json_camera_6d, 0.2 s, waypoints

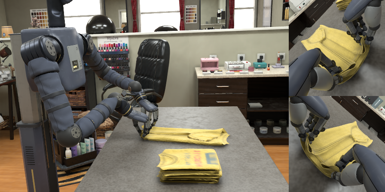R -10 178 1497, 12 93 34, 98 -17 11, 1, tips 13 40 125, 17 55 126, 4 57 125, -13 49 121, -28 51 109. L 23 152 1607, 4 100 8, -74 -3 68, 0, tips 15 -41 124, 24 -51 126, 4 -53 124, -13 -47 122, -27 -49 109. Base. Camera 543, -4 -97 -23
{"right": {"position": [-0.010, 0.178, 1.497], "rotation": [-0.156, -0.322, 0.934, 0.980, -0.166, 0.107], "gripper": 0.001, "thumb": [0.013, 0.040, 0.125], "index": [0.017, 0.055, 0.126], "middle": [0.004, 0.057, 0.125], "ring": [-0.013, 0.049, 0.121], "little": [-0.028, 0.051, 0.109]}, "left": {"position": [0.023, 0.152, 1.607], "rotation": [-0.676, 0.087, -0.731, -0.735, -0.026, 0.677], "gripper": 0.000, "thumb": [0.015, -0.041, 0.124], "index": [0.024, -0.051, 0.126], "middle": [0.004, -0.053, 0.124], "ring": [-0.013, -0.047, 0.122], "little": [-0.027, -0.049, 0.109]}, "base": [0.000, 0.000, 0.000]}

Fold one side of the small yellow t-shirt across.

{"right": {"position": [-0.007, 0.162, 1.493], "rotation": [-0.155, -0.329, 0.932, 0.983, -0.149, 0.110], "gripper": 0.000, "thumb": [0.019, 0.068, 0.112], "index": [0.019, 0.038, 0.120], "middle": [0.005, 0.052, 0.122], "ring": [-0.012, 0.048, 0.121], "little": [-0.028, 0.052, 0.109]}, "left": {"position": [0.026, 0.136, 1.602], "rotation": [-0.675, 0.083, -0.733, -0.738, -0.043, 0.674], "gripper": 0.000, "thumb": [0.018, -0.066, 0.113], "index": [0.019, -0.033, 0.118], "middle": [0.005, -0.049, 0.122], "ring": [-0.013, -0.047, 0.121], "little": [-0.027, -0.050, 0.109]}, "base": [0.000, 0.000, 0.000]}
